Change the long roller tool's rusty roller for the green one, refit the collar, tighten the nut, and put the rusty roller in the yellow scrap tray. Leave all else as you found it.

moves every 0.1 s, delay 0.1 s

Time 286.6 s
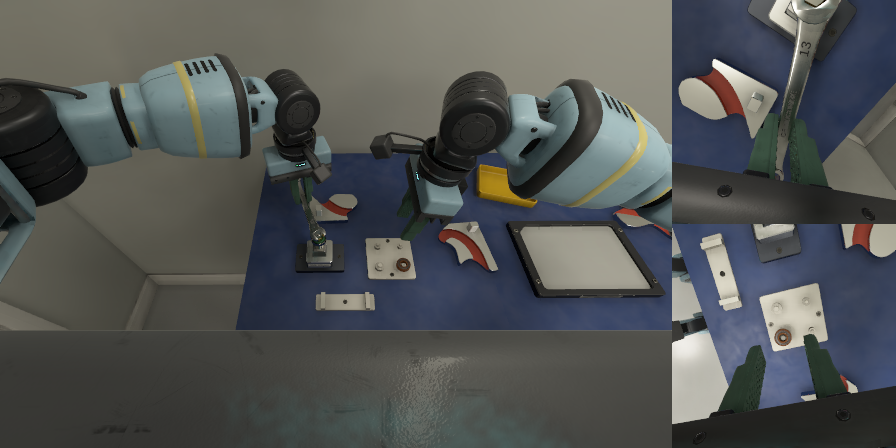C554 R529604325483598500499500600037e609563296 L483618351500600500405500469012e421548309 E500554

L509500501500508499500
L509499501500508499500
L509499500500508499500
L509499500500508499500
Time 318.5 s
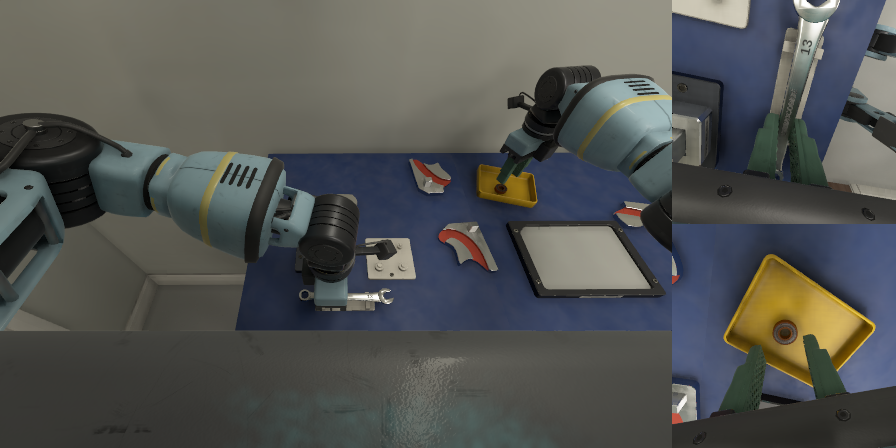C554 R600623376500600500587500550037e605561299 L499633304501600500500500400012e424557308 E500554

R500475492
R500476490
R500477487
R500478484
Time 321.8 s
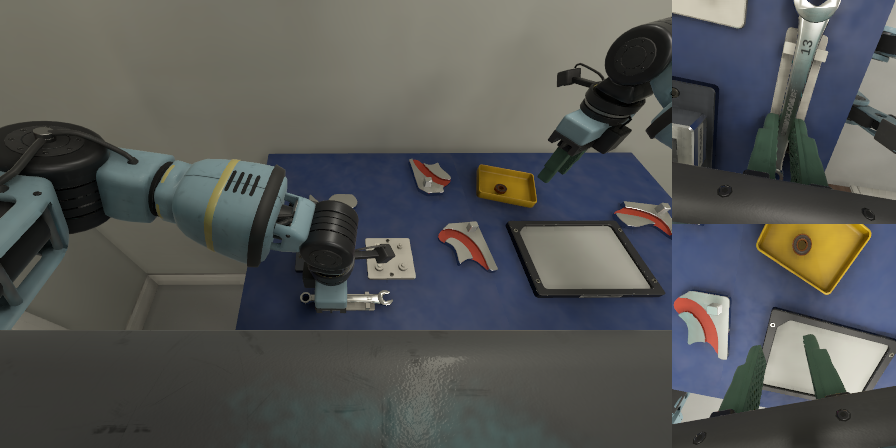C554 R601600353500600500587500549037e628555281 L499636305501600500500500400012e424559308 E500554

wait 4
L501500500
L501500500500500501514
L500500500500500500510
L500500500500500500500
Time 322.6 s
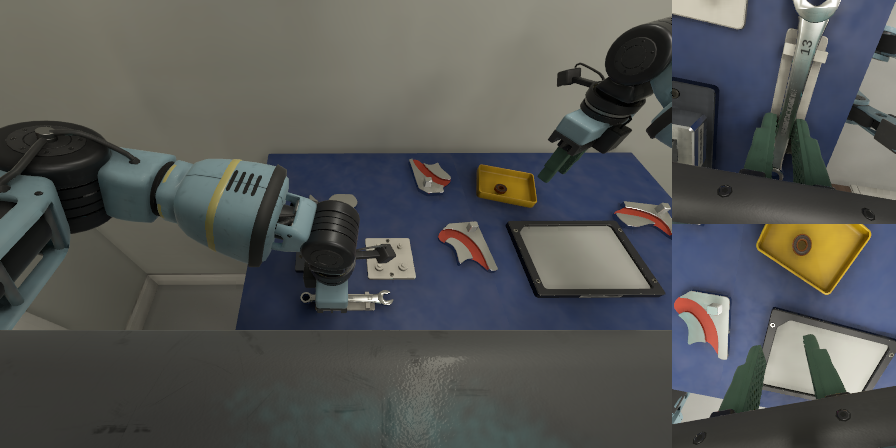C554 R601600353500600500587500549037e628555281 L499636305501600500500500400023e425559308 E500554

hold
L500500500500500500510
hold
hold
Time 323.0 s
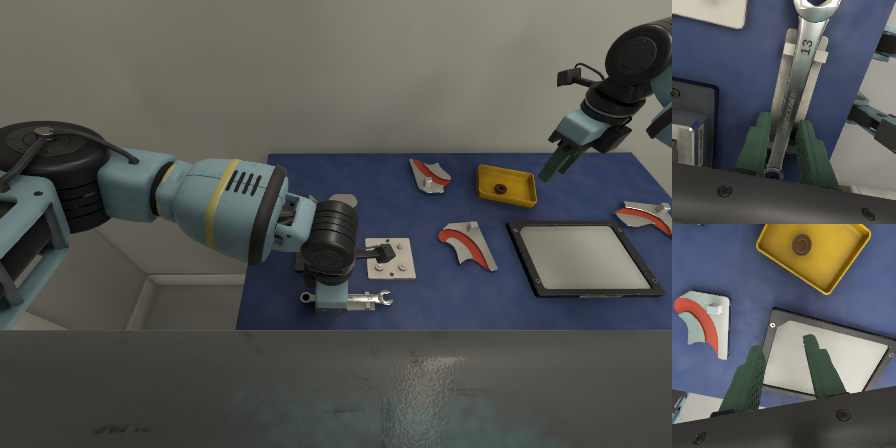C554 R601600353500600500587500549037e628555281 L499636305501600500500500400032e425559308 E500554

hold
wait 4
L500494500
L500488500
L499483500
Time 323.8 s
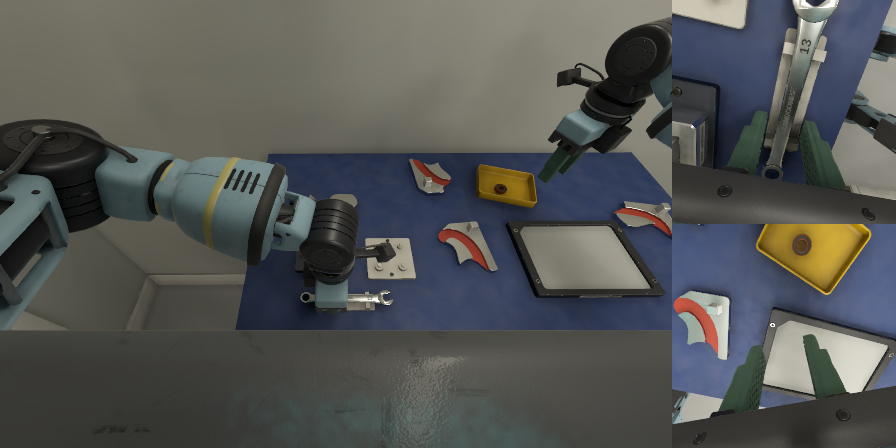C554 R601600353500600500587500549037e628555281 L499633305501600500500500400032e424557308 E500554

L498482500
L498479500
L498477500
L496475500
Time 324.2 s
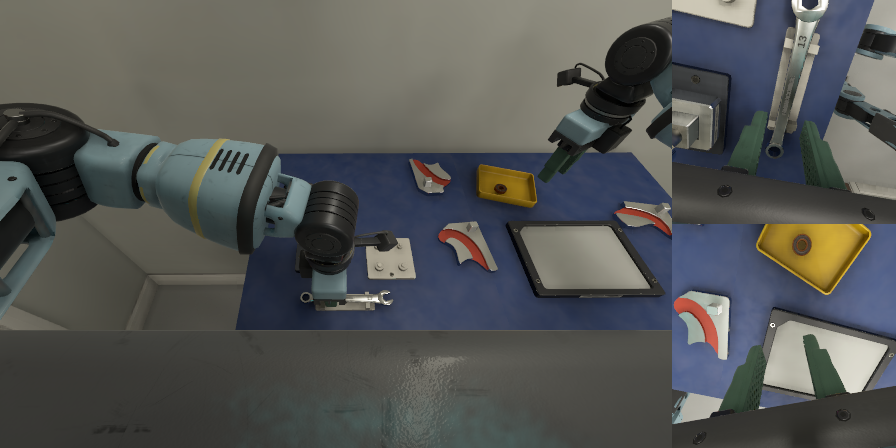C554 R601600353500600500587500549037e628555281 L498623305501600500500500400032e422552309 E500554

L495475500
L491475500500500501500
L488476499e488482498
L485478499
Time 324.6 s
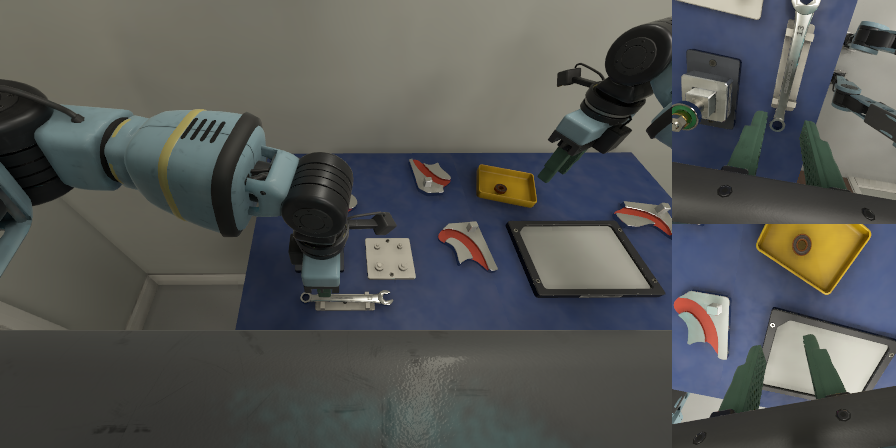C554 R601600353500600500587500549037e628555281 L493612305500600500500500400032e418546308 E500554

L483479499
L480482499
L477484500
L475487500
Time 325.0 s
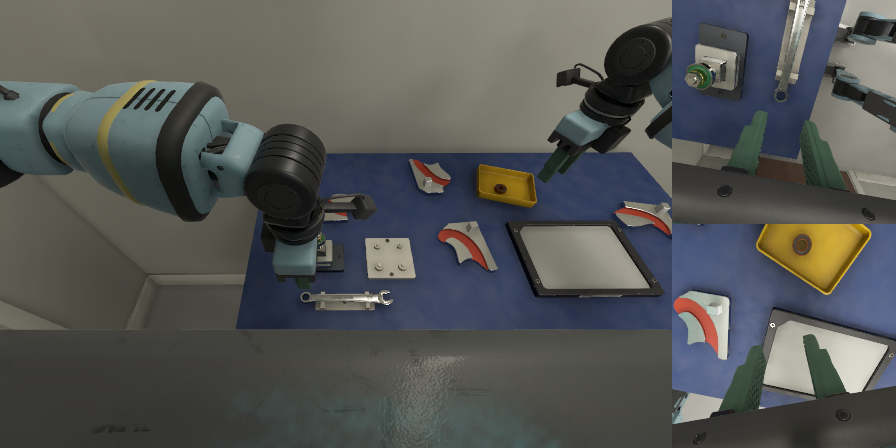C554 R601600353500600500587500549037e628555281 L486606304500600500500500400032e409541306 E500554

L475489499
L476491499
L477493499
L479496500
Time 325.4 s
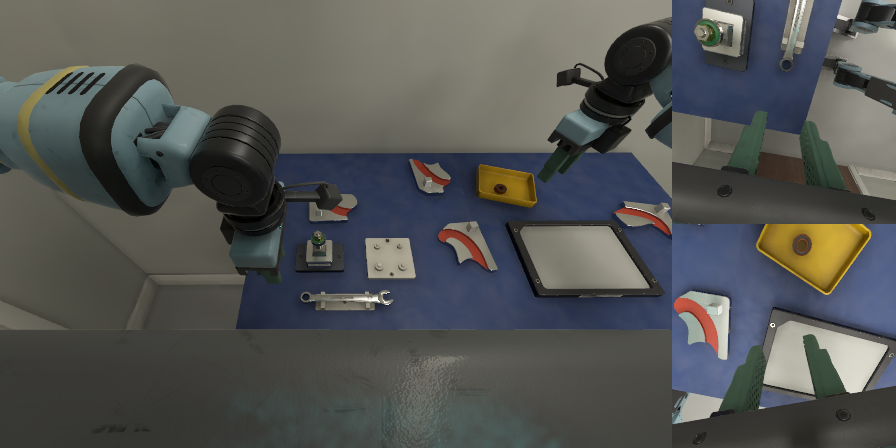C554 R601600353500600500587500549037e628555281 L474601304500600500500500400032e398539301 E500554

L481498500
L484499501e486495491
L487499501e489495493
L492499500
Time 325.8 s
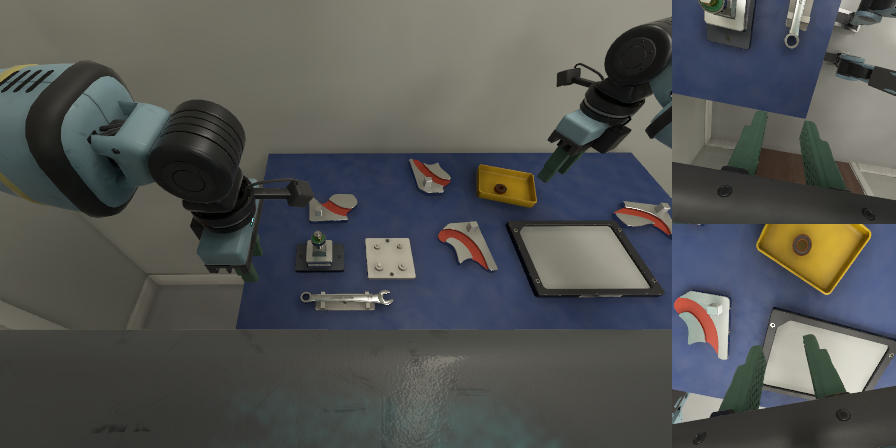C554 R601600353500600500587500549037e628555281 L467601304500600500500500400032e392537297 E500554

hold
hold
hold
hold
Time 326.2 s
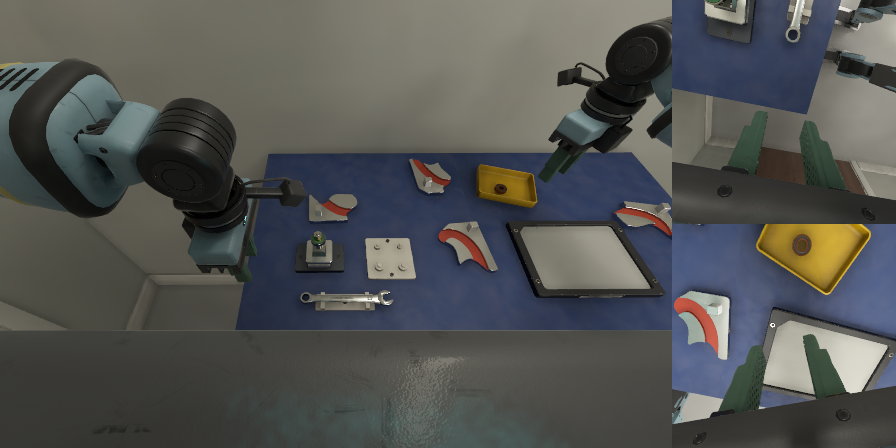C554 R601600353500600500587500549037e628555281 L467600304500600500500500400032e391537296 E500554

hold
hold
hold
hold
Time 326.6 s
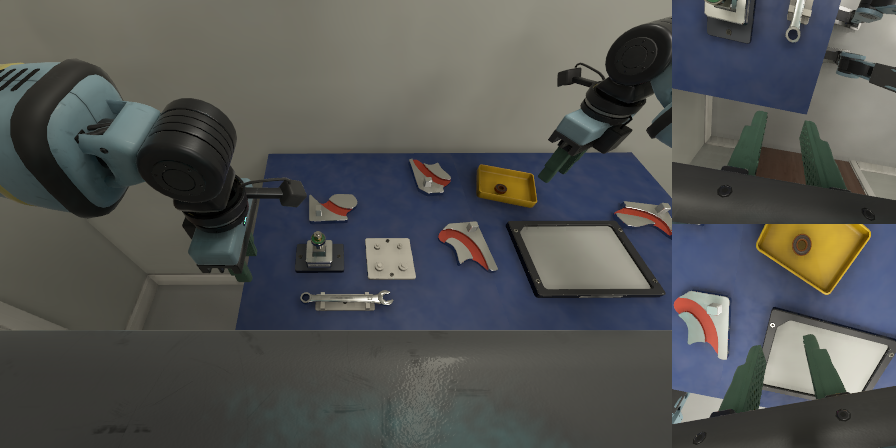C554 R601600353500600500587500549037e628555281 L467600304500600500500500400032e391537296 E500554

hold
hold
hold
hold
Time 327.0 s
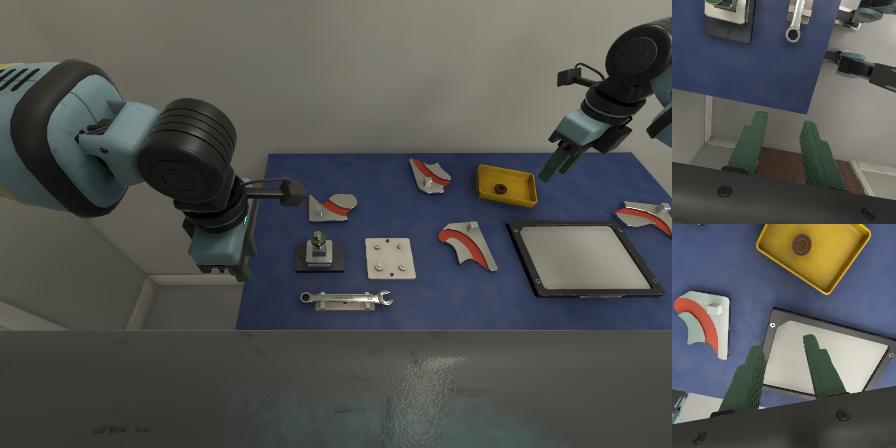C554 R601600353500600500587500549037e628555281 L467600304500600500500500400032e391537296 E500554

done
